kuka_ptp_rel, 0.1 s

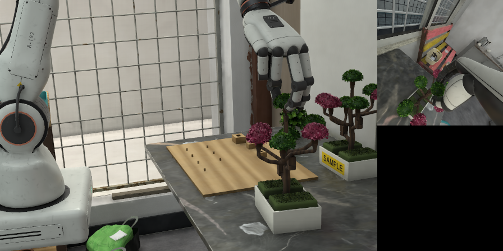R joints -4 11 93 -62 85 65, 631 -84 276, 1 1 -100, 26 -96 -1, 46, tips 21 32 177, 33 100 178, 9 99 178, -15 61 79, -31 59 72. Torso joints 430. Base. Camera 289 -1169 544, 11 96 -27, 99 -13 -6

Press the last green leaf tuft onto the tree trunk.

PTP_REL {A1 -0.01, A2 -0.09, A3 0.23, A4 0.02, A5 -0.14, A6 0.15}
GRIP(31.3)
